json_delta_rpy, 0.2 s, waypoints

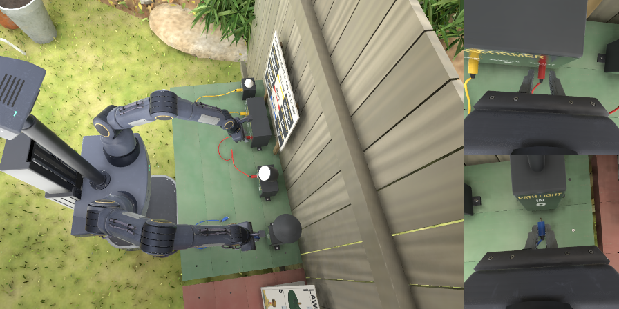R 644 -300 52, 50 2 -87, 5 -100 0, 14. L 652 188 56, 49 2 -87, 5 -100 0, 30. Base. Camera 471 -425 1315, 8 38 -92, 100 -9 5

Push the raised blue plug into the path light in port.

{"right": {"position": {"x": -0.1, "y": -0.5, "z": 0.2}, "grip": 0.00}, "left": {"position": {"x": -10.0, "y": 0.9, "z": 30.0}, "rotation": {"roll": 0.2, "pitch": -0.3, "yaw": 0.1}}, "base": {"forward": 0.3, "left": -0.7, "turn_left": 0.0}}
